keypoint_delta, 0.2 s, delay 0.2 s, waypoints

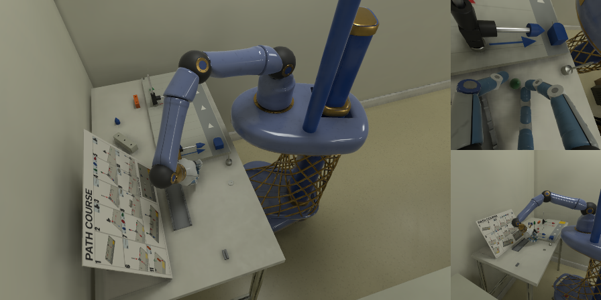R -117 838 608, 26 74 62, 92 0 -39, 22, tips 0 -41 147, 7 3 146, -7 4 146. Base. Camera 868, -1 77 64, 100 1 0

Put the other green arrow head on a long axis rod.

R498510500504500498496500502t500500500i499500500m502500499 B500500500
